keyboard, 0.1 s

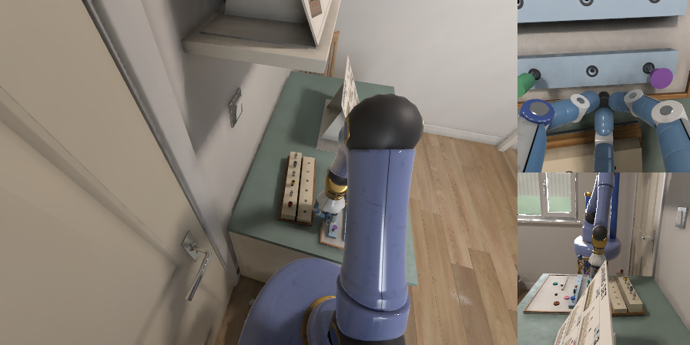R 247 748 354, 4 100 -7, -76 -1 -65, 8, tips 0 -13 146, 11 8 146, -7 4 144. Base. Camera 781, 0 80 60, 100 0 0

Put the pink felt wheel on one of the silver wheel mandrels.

> r8 x8
